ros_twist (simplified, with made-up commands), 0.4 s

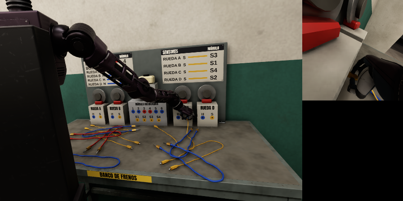R 401 -647 50, 30 -11 -95, -36 -93 -1, 3, tips 11 27 90, 16 49 92, 5 38 52, -9 36 47, -19 35 43. Base. Camera -575 -319 423, 97 -11 -22, -13 -99 -7

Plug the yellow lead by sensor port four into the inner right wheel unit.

twist: {linear: {x: 0.002, y: -0.001, z: -0.002}, angular: {x: 0.00, y: 0.00, z: 0.00}}
gripper: {position: 0.017}
thumb: {thumb_x: 0.008, thumb_y: -0.018, thumb_z: 0.002}
index: {index_x: -0.003, index_y: 0.021, index_z: -0.001}
middle: {middle_x: 0.000, middle_y: -0.003, middle_z: 0.013}
ring: {ring_x: 0.000, ring_y: -0.003, ring_z: 0.009}
little: {little_x: -0.002, little_y: -0.001, little_z: 0.009}
cmd_vel: {linear: {x: 0.000, y: 0.000}, angular: {z: 0.000}}
